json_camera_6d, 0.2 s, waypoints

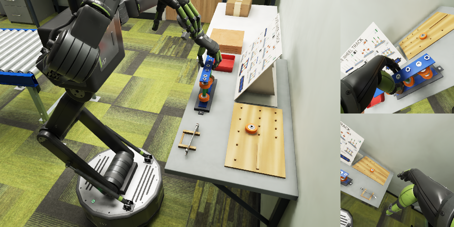R 14 -235 739, 3 74 67, 96 16 -22, 96, tips 15 -12 123, 21 106 124, 4 106 125, -13 107 122, -28 104 102. L 167 -212 1180, 3 74 67, -96 -16 22, 32, tips 15 -23 124, 24 -70 125, 6 -70 126, -10 -42 56, -22 -42 51. Base. Camera 1599, -3 -75 -67
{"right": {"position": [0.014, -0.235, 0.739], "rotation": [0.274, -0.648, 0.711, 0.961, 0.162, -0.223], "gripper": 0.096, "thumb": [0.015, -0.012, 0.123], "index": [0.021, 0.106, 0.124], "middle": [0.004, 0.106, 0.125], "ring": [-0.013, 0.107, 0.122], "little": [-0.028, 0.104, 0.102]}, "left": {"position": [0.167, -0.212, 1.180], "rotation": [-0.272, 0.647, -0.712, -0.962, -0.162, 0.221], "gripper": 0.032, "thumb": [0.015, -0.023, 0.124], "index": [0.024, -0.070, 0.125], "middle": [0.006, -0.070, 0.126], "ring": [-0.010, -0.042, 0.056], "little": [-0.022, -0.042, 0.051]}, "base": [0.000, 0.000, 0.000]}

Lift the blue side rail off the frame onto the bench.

{"right": {"position": [0.014, -0.235, 0.739], "rotation": [0.274, -0.647, 0.711, 0.961, 0.161, -0.223], "gripper": 0.096, "thumb": [0.015, -0.012, 0.123], "index": [0.021, 0.106, 0.124], "middle": [0.004, 0.106, 0.125], "ring": [-0.013, 0.107, 0.122], "little": [-0.028, 0.104, 0.102]}, "left": {"position": [0.167, -0.214, 1.179], "rotation": [-0.272, 0.647, -0.712, -0.962, -0.161, 0.221], "gripper": 0.017, "thumb": [0.016, -0.030, 0.122], "index": [0.023, -0.067, 0.125], "middle": [0.006, -0.065, 0.123], "ring": [-0.010, -0.042, 0.056], "little": [-0.022, -0.042, 0.051]}, "base": [0.000, 0.000, 0.000]}
